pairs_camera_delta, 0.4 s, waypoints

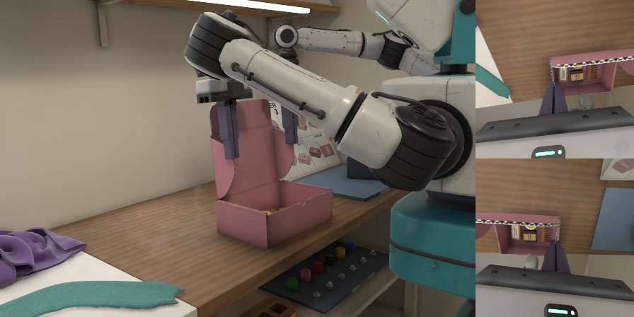R 141 -50 1125, 10 98 14, 76 -17 62, 2. L -13 -12 975, 11 99 13, 69 -17 70, 2. Base. Camera 380, -4 -98 -20

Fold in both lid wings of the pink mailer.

R: rotation rx=+0.0 ry=+1.3 rz=+0.1 grip=-2 | L: position x=+2 y=-1 z=+3 rotation rx=-0.4 ry=-5.9 rz=-0.4 grip=-2 | base forward=+0 left=+0 turn_left=+0.0
